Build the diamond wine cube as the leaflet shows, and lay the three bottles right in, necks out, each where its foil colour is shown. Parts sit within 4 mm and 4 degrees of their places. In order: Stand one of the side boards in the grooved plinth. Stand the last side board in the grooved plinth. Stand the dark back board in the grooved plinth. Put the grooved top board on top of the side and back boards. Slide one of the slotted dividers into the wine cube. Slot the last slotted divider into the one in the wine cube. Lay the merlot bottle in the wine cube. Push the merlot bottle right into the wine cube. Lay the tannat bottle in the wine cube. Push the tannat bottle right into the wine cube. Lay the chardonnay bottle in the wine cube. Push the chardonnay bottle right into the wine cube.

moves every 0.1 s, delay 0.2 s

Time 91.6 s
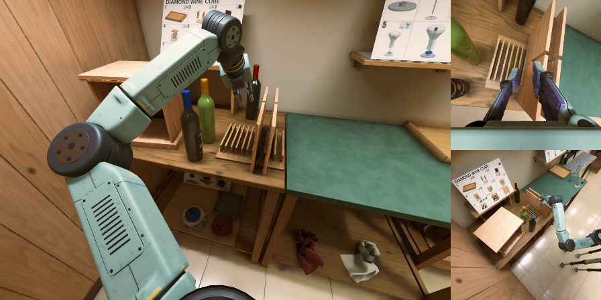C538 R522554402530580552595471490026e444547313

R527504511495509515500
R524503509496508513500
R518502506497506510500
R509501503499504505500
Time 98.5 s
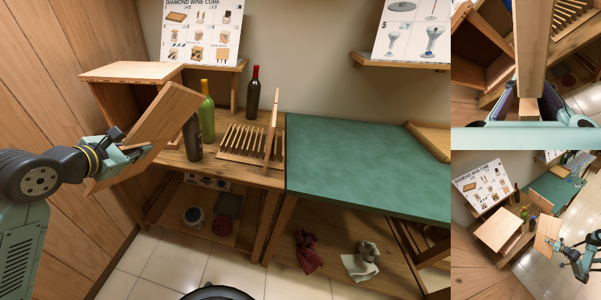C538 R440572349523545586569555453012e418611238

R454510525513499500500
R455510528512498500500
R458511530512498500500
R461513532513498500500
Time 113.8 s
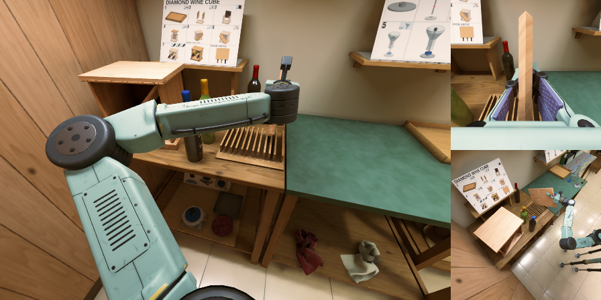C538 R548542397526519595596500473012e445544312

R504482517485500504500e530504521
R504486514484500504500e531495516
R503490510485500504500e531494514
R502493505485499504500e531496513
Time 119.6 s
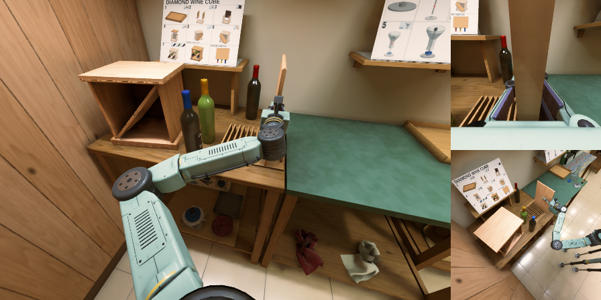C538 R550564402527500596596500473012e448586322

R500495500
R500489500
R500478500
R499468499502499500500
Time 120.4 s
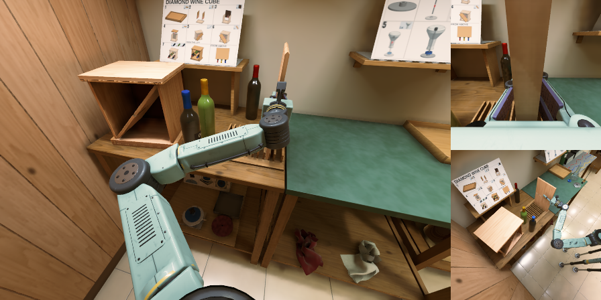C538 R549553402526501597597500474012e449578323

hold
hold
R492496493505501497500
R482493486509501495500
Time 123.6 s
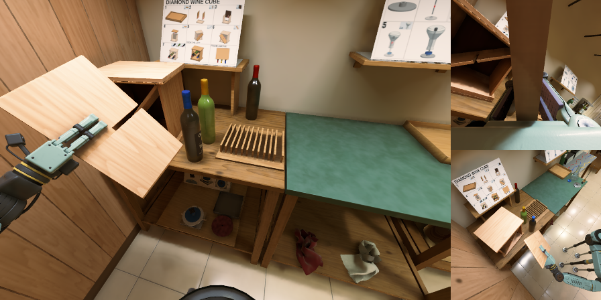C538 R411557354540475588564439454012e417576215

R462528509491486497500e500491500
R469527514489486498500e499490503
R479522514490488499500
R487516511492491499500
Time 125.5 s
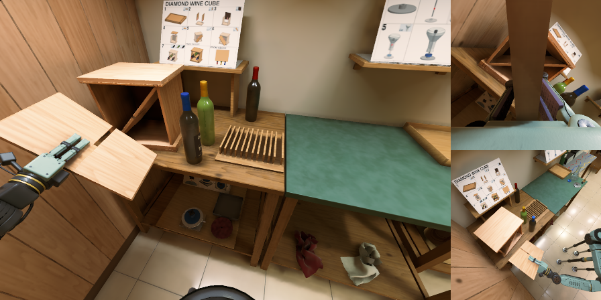C538 R388576361509496599570429490012e417572216

B528487500
B512494500
hold
hold
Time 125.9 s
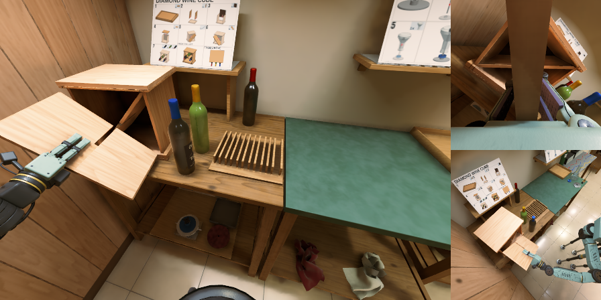C538 R388576361509496599570429491012e416572215

hold
hold
hold
hold
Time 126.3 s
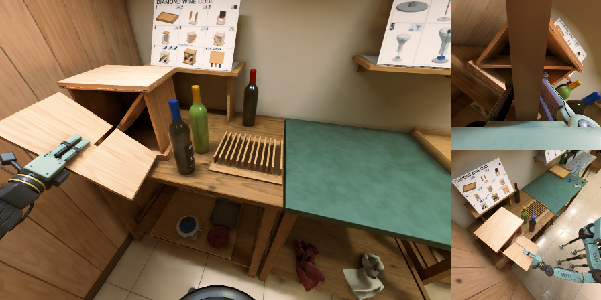C538 R388576361509496599570429491012e417572216

R501499507
R502500513
R503500515
R503500513
R504501508
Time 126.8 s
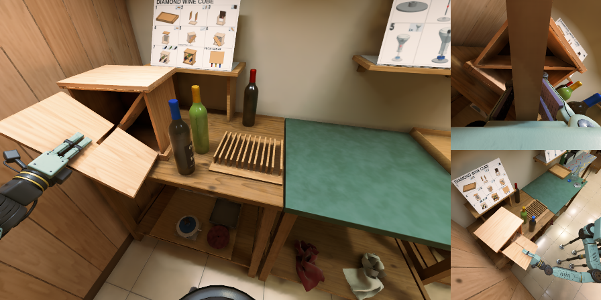C538 R388576364509496599570429490012e416572219

R504502504
R503500503
R502498505499501501500
R503497506499501502500
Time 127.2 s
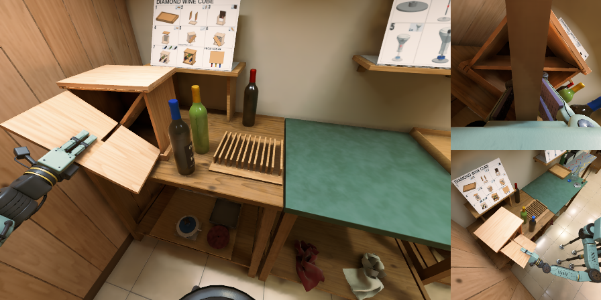C538 R389577367509495599569428490012e415574222

R504497505500501502500
R504497507500501502500
R503497512500502502500
R502498517499502501500
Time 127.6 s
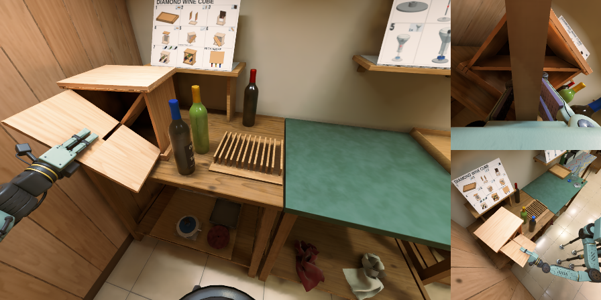C538 R390576369510497599570429491012e415572223

R502498520499502501500
R503499524499501500500
R503500527
R504500527500500500500
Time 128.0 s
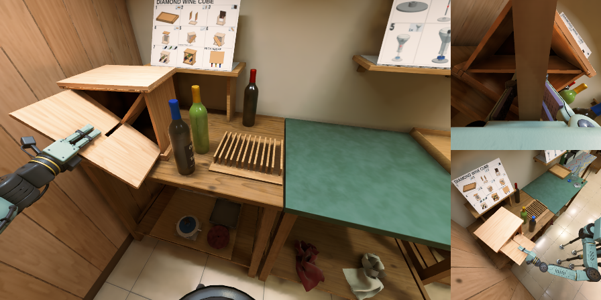C538 R390575375513499599570429490012e413569229

R504500526
R505500529
R506500537e498496535
R506500541e499496540
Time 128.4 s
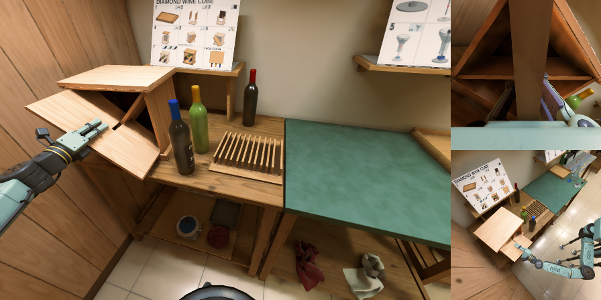C538 R391575385513499599570429490012e412570239

R506499540e501499537
R506499539e502500539
R507500540e504502538
R506501540e506504538
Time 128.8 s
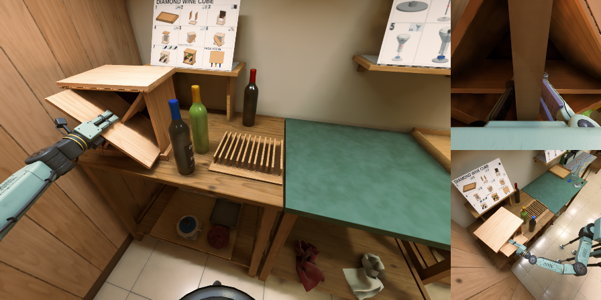C538 R393575401513499599570429490012e411569254

R506500538e507503538
R505500530e507501529
R504500520e505500521
R503500513e503502515
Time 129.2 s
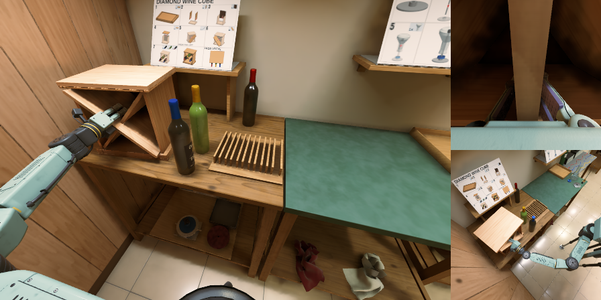C538 R395575417513499599570429490012e413569270

R502500510e503501510
R502500507e502501507
Re501500503
hold
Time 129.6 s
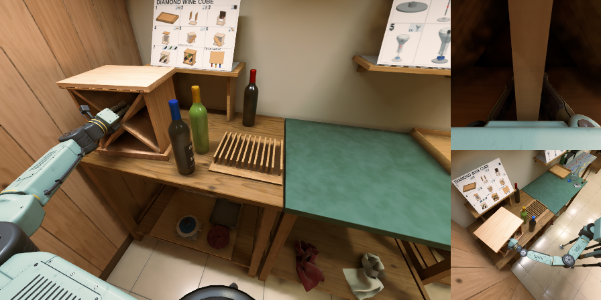C538 R395575423513499599570429490012e415570276

hold
R501500502499501501540
R501500502499501501540
R501500502499501501540
R501500502499501501540
R501500502499500501540
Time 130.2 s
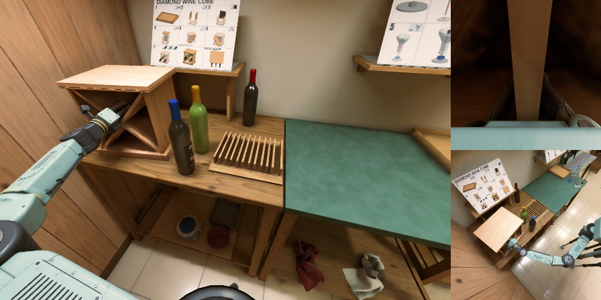C538 R395575423513499599570429490012e415570277

R501500502499500501540
R501500502500500501540
R501499502500500500540
R501500502499500500540
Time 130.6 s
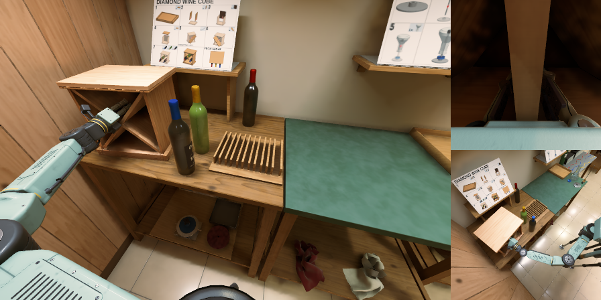C538 R396575423513499599570430490033e415570277

R501500502499500500540
R501500502500500500539
hold
hold
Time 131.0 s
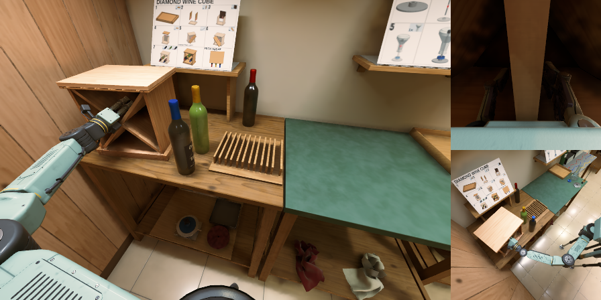C538 R396575423513499599570429490069e415569277

hold
hold
hold
R500500500
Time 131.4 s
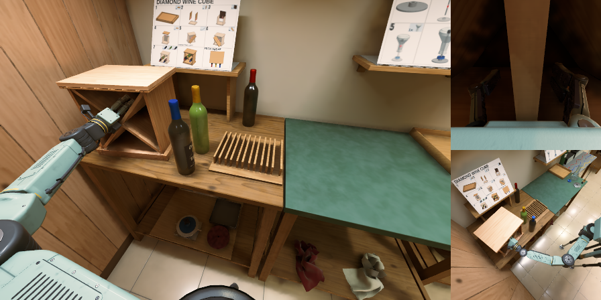C538 R396575423513499599570429490094e415570277

R499500488
R497500473
R493499457
R493499448
R493500446
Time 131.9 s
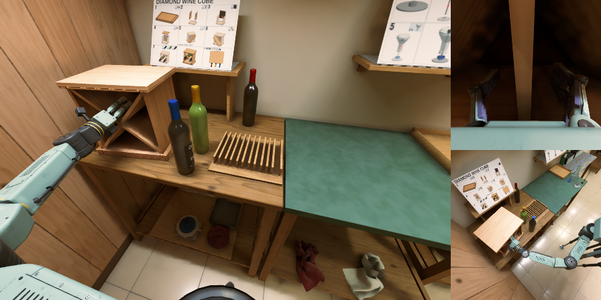C538 R395575415513499599570429490094e413570271

R495501446499500499500
R509500452499500494500
R526498462499500489500
R540497468499500485500
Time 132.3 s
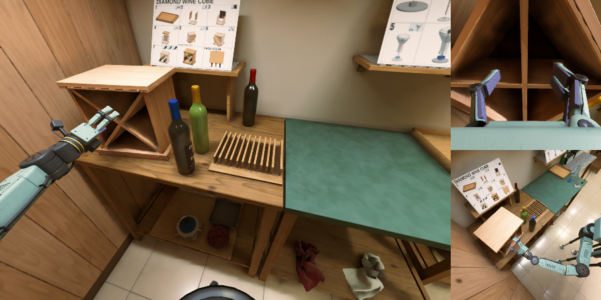C538 R393575392512500599569428492094e411569248

R546496472499501482500
R550495474498502481500
R550494476497502481500
R551493478497502482500
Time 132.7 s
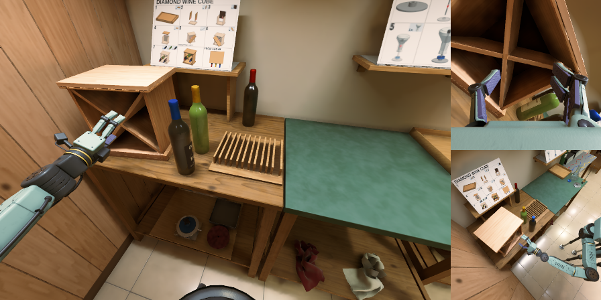C538 R410573379511498599550414493094e413571230

R551491480496503482500
R553490482495505482500
R553488484495505483500
R553487487494505483500e502493495
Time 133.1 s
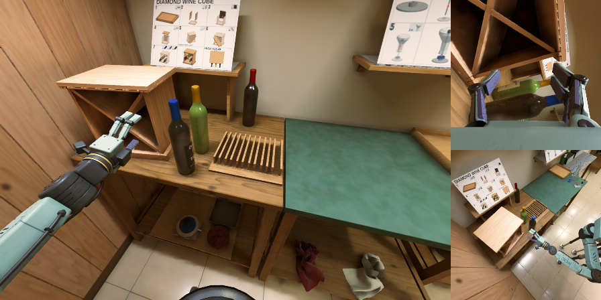C538 R432570369514500599525403497094e416572219

R553486491493505483500e500490504
R554485494493506484500e498487510
R553485497492506484500e495489515
R552484501492505483500e493492526
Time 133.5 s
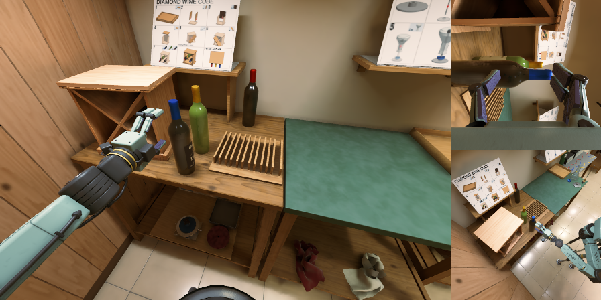C538 R455564364521505598500400505094e417569217

R552485506491505483500e490495535
R549486512491504484500e489499546
R548488518491503484500e490503558
R544491527491501483500e494505569
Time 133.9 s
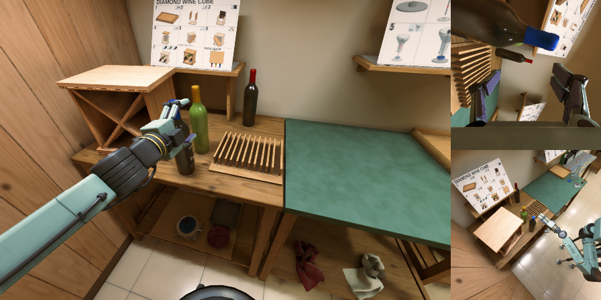C538 R477558365530511595476405519094e414566228

R540494534491499483500e499505573
R535498539492497483500
R531502544492496484500
R526507548493494484500
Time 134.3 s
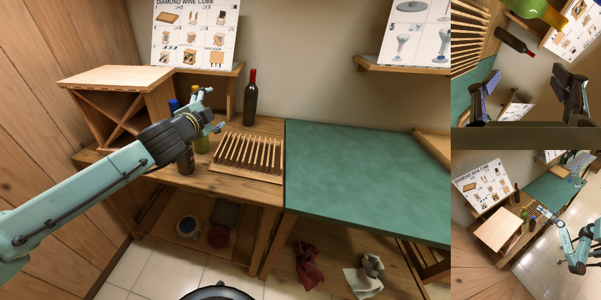C538 R496554378534516593453417532094e411567256

R522511549494493485500e521518562
R520514551494492485500e526517558
R518515551494491485500e528518553
R517516551493491485500
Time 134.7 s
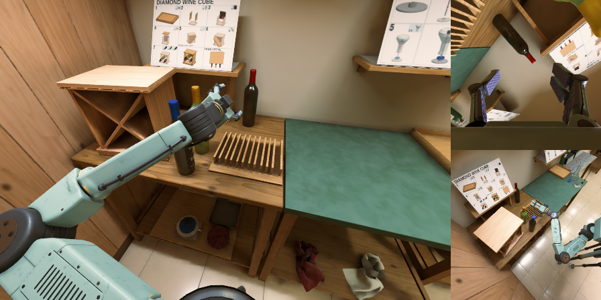C538 R507558399531519593433435535094e419573286

R517516552493492485500
R517517551492492485500
R517516549491492486500e536507536
R518514547491494486500e538501534
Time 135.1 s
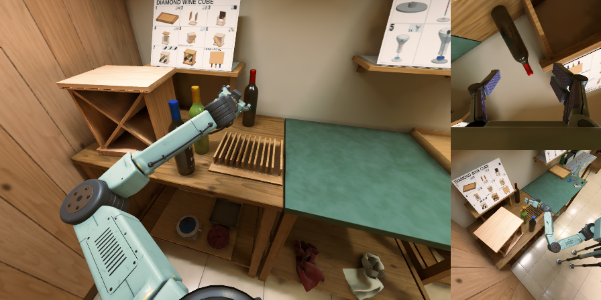C538 R516564421524523594416457532094e432580308

R519513547490494486500e539498531
R520512545489495486500
R520510543488496486500
R516509535490497489500
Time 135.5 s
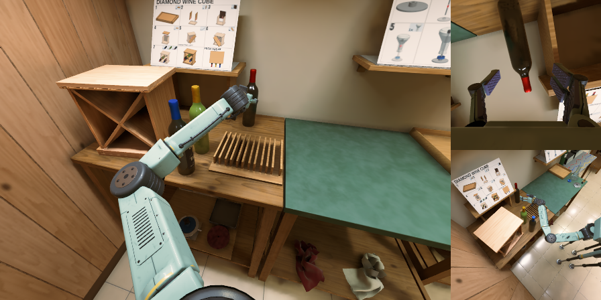C538 R523570439522532592407478530094e449581323

R512506527493497492500
R505503515496498496500
hold
hold
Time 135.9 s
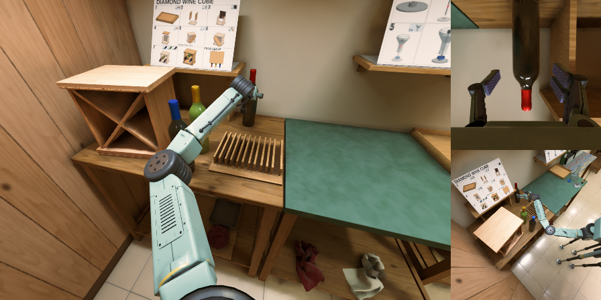C538 R532574455524543587404500527094e466579333

hold
hold
hold
hold
hold
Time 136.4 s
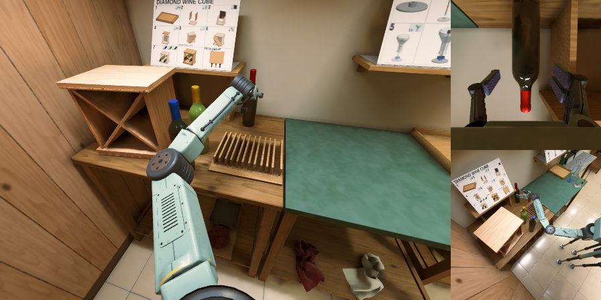C538 R532574455524543587404500526094e467579333

hold
R499500500
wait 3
R502504507
R505508515501500499500
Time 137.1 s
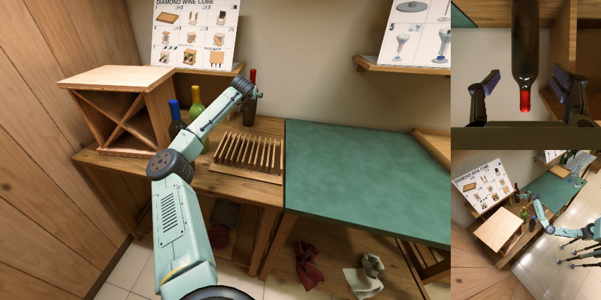C538 R531574455524543587404500526094e467579333

R508513525
R509516532500500500500e532497510
R510516534e537493510
R508513529
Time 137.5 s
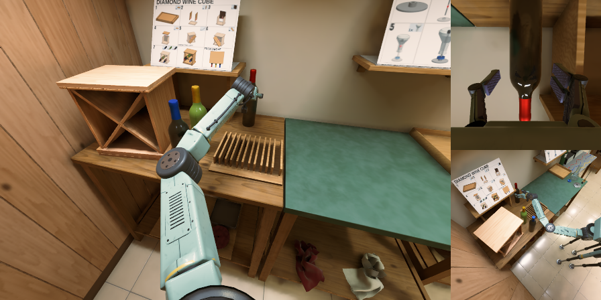C538 R534578463524542587404500527094e472580335

R505509520
R503506513
R502503507
R501501502
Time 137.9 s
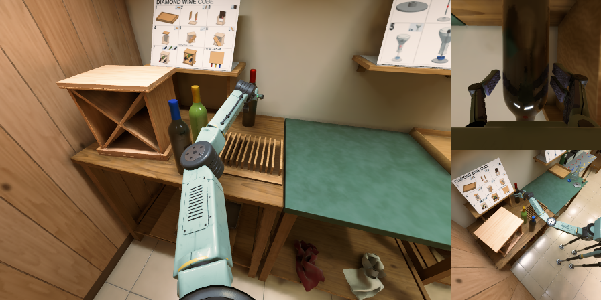C538 R537583474524543587404500527094e488577339

hold
hold
R500500500500500500460
R500500500500500500460
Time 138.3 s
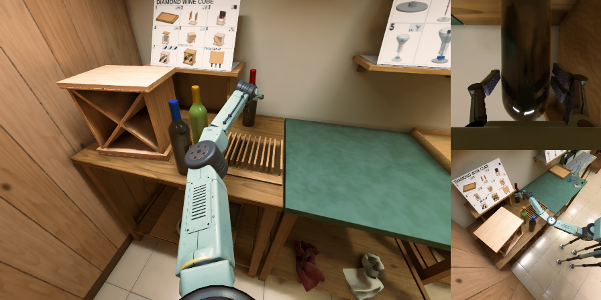C538 R537583475524542587404500527094e491577339

R500500500500500500460
R500500500500500500460
R500500500500500500460
R499500500500500500460
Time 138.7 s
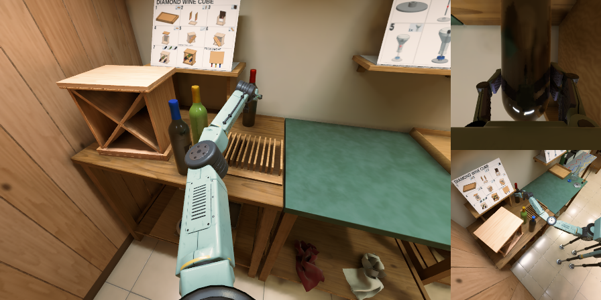C538 R537583475524542587404500527075e490577339

R499500500500500500490
R499500500500500500490
R500499500500500500490
R500492500
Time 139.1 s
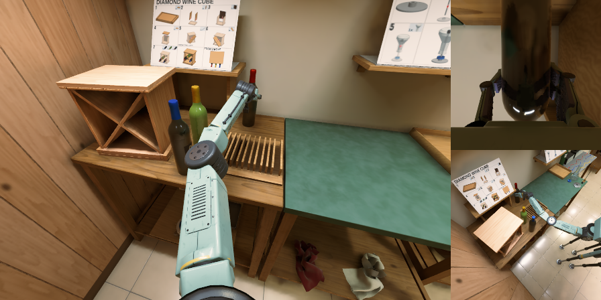C538 R537583475524542587404500527073e490577339

R500483500
R500475500
R501470498
R501478497
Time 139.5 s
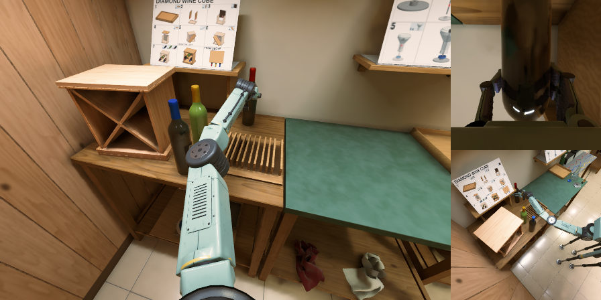C538 R536581475524543587404500526072e491575339

hold
hold
hold
R500495498
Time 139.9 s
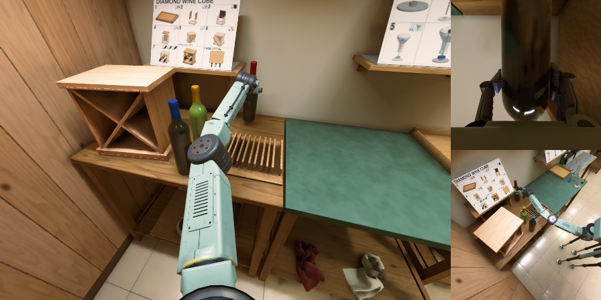C538 R537575475524543587404500526072e493571339

hold
R500495498
R501493497
hold
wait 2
